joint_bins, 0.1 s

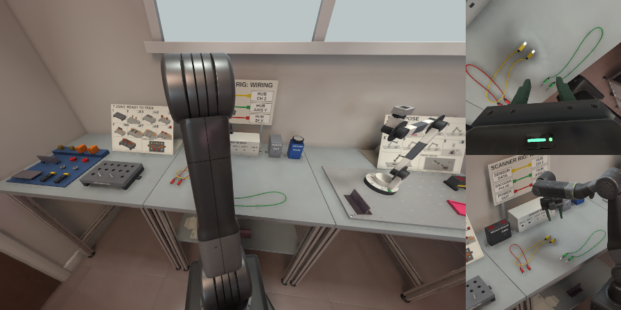R joints -8 23 77 -6 88 55, 505 -23 198, -14 -13 -98, -70 -69 19, 52. Torso joints 392. Base. Head -6 36. Camera -82 -8 589, 80 -8 -59, -10 -100 0

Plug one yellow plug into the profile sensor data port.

131 140 121 131 132 152 88 128 128 128 128 128 128
